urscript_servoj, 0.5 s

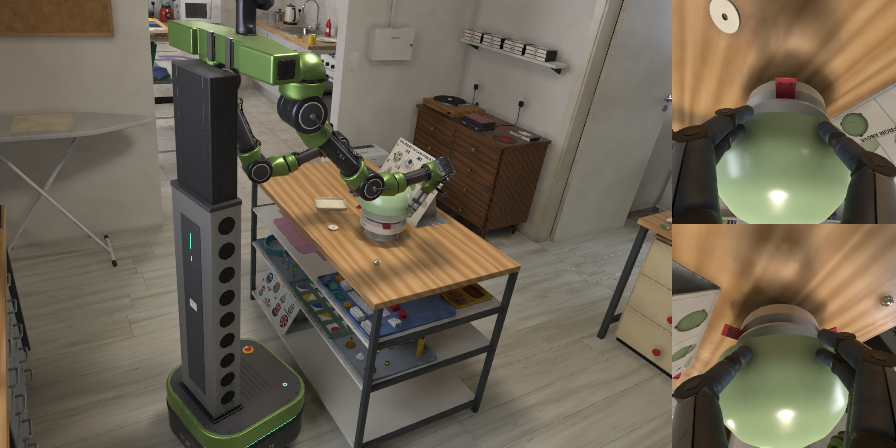R joints 13 38 60 42 -79 148, 695 -237 173, -19 38 -90, -89 -45 0, 71, tips 0 -44 146, 12 44 147, -12 43 147. L joints -19 16 95 -5 -65 -138, 618 -11 169, 9 -41 -91, 97 23 0, 75, tips 0 46 145, 12 -41 147, -12 -50 146. Torso joints 717. Base. Camera -932 -1410 1093, 63 62 -47, 73 -68 9
servoj([0.2201, 0.6651, 1.0440, 0.7395, -1.3769, 2.5909]) # right
rq_move(112) # right
set_thumb([0.000, -0.044, 0.146]) # right
set_index([0.012, 0.044, 0.147]) # right
set_middle([-0.012, 0.043, 0.147]) # right
servoj([-0.3371, 0.2716, 1.6586, -0.0820, -1.1310, -2.4044]) # left
rq_move(103) # left
set_thumb([0.000, 0.046, 0.145]) # left
set_index([0.012, -0.041, 0.147]) # left
set_middle([-0.012, -0.050, 0.146]) # left
set_torso([0.717])
set_base([0.000, 0.000, 0.0000])

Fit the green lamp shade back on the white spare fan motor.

servoj([0.2099, 0.6560, 1.0283, 0.7502, -1.3567, 2.5893]) # right
rq_move(142) # right
set_thumb([0.000, -0.043, 0.145]) # right
set_middle([-0.012, 0.027, 0.145]) # right
servoj([-0.3457, 0.2724, 1.6333, -0.0677, -1.0922, -2.4034]) # left
rq_move(135) # left
set_thumb([0.000, 0.040, 0.145]) # left
set_index([0.012, -0.040, 0.147]) # left
set_middle([-0.012, -0.043, 0.146]) # left
set_base([0.000, 0.000, -0.0004])
